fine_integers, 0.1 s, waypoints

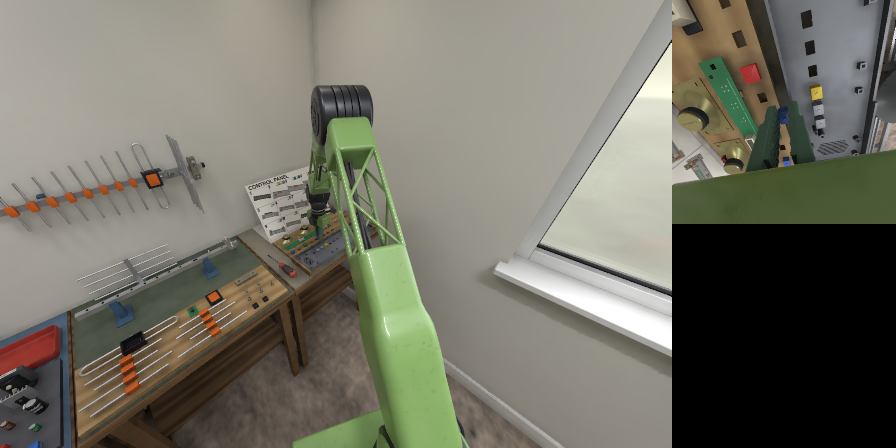R 878 5 33, 0 0 -100, -87 -49 0, 13. Base. Camera 25 170 701, 79 -23 -56, -28 -96 0
87792,460,3290,-27078,15836,1,1290,0,0,0

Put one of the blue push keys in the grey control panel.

85891,-3170,3312,-27063,15898,-58,800,-3,-16,0
